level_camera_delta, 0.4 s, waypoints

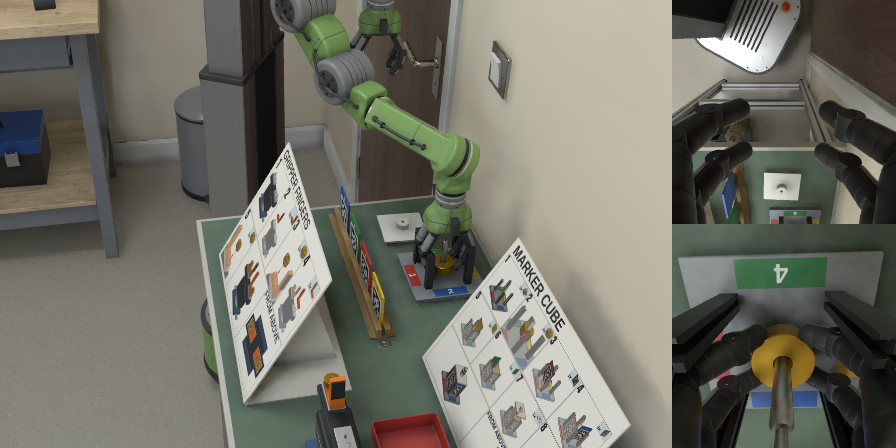R 242 1186 1452, 0 100 0, 98 0 21, 21, tips 19 -18 146, 18 19 146, -18 23 146, -18 -24 146. L 114 984 1900, 0 100 0, 98 0 18, 49, tips 18 33 146, 18 -33 146, -18 -33 146, -18 33 146. Base. Camera 2025, 1 60 80, 100 -2 0

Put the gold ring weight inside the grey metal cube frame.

R500501500500500500505t499497500i500502500m500503500r500498500 L500500500500500500499t500500500i500500500m500500500r500500500
